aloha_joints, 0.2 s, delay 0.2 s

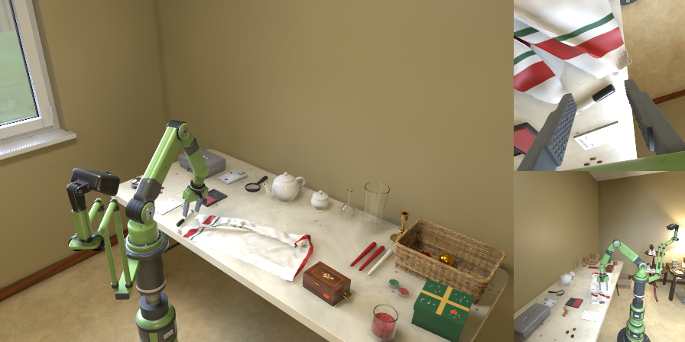R joints -61 44 111 22 36 70, 125 361 96, -26 9 -96, -70 -71 12, 60. Camera 363 -1301 1153, 3 89 -45, 100 -4 0
[-1.069, 0.775, 1.937, 0.384, 0.635, 1.213, 0.58]

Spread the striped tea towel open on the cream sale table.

[-1.065, 0.775, 1.730, 0.130, 0.809, 1.085, 0.58]
